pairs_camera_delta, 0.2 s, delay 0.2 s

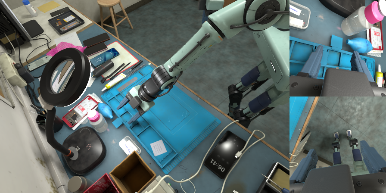R 242 -267 648, 11 57 81, 9 -82 56, 94. L -74 68 665, -61 59 53, -62 -77 13, 62. Camera 627, -11 -57 -81

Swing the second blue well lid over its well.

R: position x=+0 y=+0 z=+0 | L: position x=-29 y=+7 z=-8 rotation rx=+5.0 ry=-3.8 rz=+2.0
